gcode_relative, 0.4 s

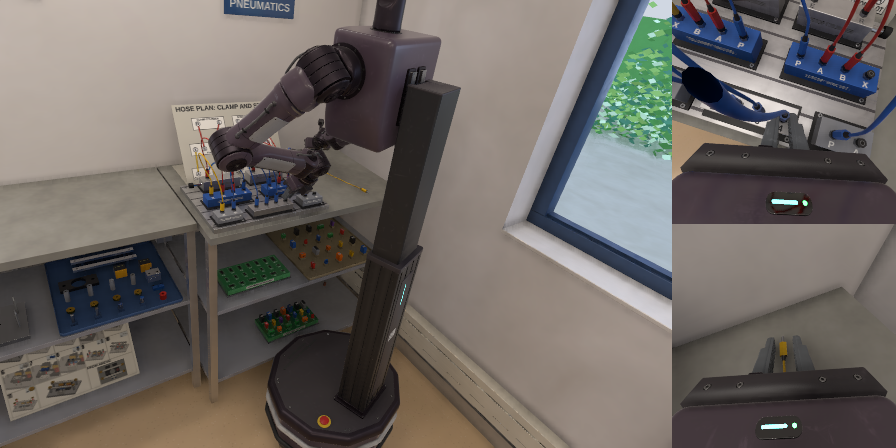R 602 -530 885, 63 -52 -58, -64 -77 0, 25. L 342 -37 912, 58 -6 -81, -12 -99 0, 12. Base. Camera -481 1031 1612, 43 -75 -51, -82 -56 14

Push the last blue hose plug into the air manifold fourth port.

T2 G91 G1 X0.0 Y0.1 Z-1.9 A0.0 B0.0 C0.0 S0.0
